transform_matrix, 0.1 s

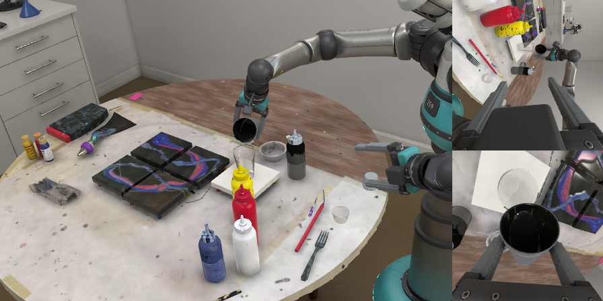R 522 -252 914, 21 -27 -94, 85 -42 31, 64. L 301 191 1054, 43 -80 -41, 19 -36 91, 72. Camera 597 1051 1702, 0 -84 -55, -99 8 -11
right matrix: 0.477 0.852 0.214 0.522 0.868 -0.418 -0.268 -0.252 -0.139 0.313 -0.939 0.914; gripper: 0.064
left matrix: 0.882 0.192 0.430 0.301 0.471 -0.361 -0.805 0.191 0.000 0.913 -0.409 1.054; gripper: 0.072

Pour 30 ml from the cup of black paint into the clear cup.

right matrix: 0.477 0.852 0.214 0.522 0.868 -0.418 -0.269 -0.252 -0.140 0.314 -0.939 0.914; gripper: 0.059
left matrix: 0.882 0.192 0.430 0.301 0.471 -0.360 -0.805 0.191 0.000 0.913 -0.409 1.054
